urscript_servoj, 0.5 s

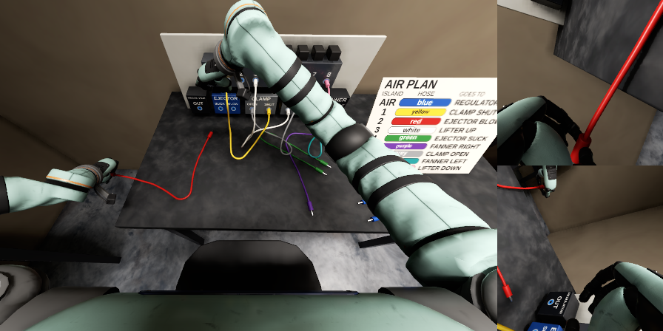R joints 74 13 -33 89 76 -99 7, 541 90 237, 46 -6 -89, 17 99 3, 14, tips 14 21 90, 14 58 92, 5 36 62. L joints 51 101 -88 126 20 -57 90, 395 473 19, 11 48 -87, -99 14 -5, 3, tips 15 -27 90, 15 -48 91, 6 -38 53. Torso joints 259. Base. Head 0 52. Camera 123 3 520, 52 0 -85, 0 -100 0
servoj([1.3002, 0.2220, -0.5677, 1.5528, 1.3316, -1.7337, 0.1296]) # right
rq_move(212) # right
set_thumb([0.014, 0.021, 0.090]) # right
set_index([0.014, 0.058, 0.092]) # right
set_middle([0.005, 0.036, 0.062]) # right
servoj([0.8954, 1.7657, -1.5340, 2.1981, 0.3549, -0.9928, 1.5681]) # left
rq_move(245) # left
set_thumb([0.015, -0.027, 0.090]) # left
set_index([0.015, -0.048, 0.091]) # left
set_middle([0.006, -0.038, 0.053]) # left
set_torso([0.259])
set_base([0.000, 0.000, 0.0000])
set_head([0.0010, 0.9078])

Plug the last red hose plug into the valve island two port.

servoj([1.3489, 0.2256, -0.6655, 1.5119, 1.3066, -1.6148, 0.1549]) # right
rq_move(211) # right
set_index([0.014, 0.058, 0.091]) # right
set_middle([0.005, 0.037, 0.061]) # right
servoj([0.8934, 1.7772, -1.5351, 2.2003, 0.3484, -0.9826, 1.5678]) # left
rq_move(255) # left
set_thumb([0.016, -0.034, 0.087]) # left
set_index([0.016, -0.041, 0.088]) # left
set_torso([0.258])
